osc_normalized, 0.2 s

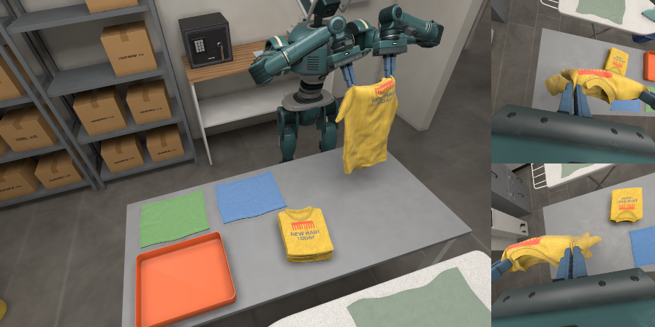R 467 -81 1298, 49 14 -86, 5 -99 -14, 4. L 467 81 1297, 49 -13 -86, -11 -99 9, 5. Base. Camera 1296 -686 1818, -72 15 -68, 28 96 -9

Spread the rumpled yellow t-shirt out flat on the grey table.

[0.000, 0.000, 0.000, 0.000, 0.000, 0.000, 0.89, 0.000, 0.000, 0.000, 0.000, 0.000, 0.000, 0.87, -0.332, 0.000, 0.000]
